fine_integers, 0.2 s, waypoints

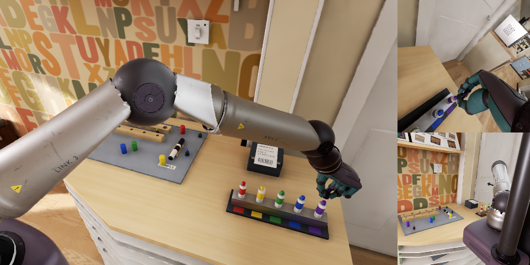R 518 -597 143, 0 0 -100, 45 -90 0, 7, tips 14 34 124, 23 56 125, 6 56 125, -10 43 55, -22 42 50. Base. Camera 18 -400 643, 76 26 -59, 32 -95 0
51762,-59730,14261,30579,7197,26,736,1428,3375,12363,2338,5600,12546,562,5623,12487,-987,4339,5538,-2189,4209,5041,0,0,0

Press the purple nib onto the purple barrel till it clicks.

51686,-60144,13339,30534,7173,60,0,1505,4473,12006,2280,5027,12373,550,5104,12262,-998,4365,5520,-2153,4209,5041,1,-21,-1
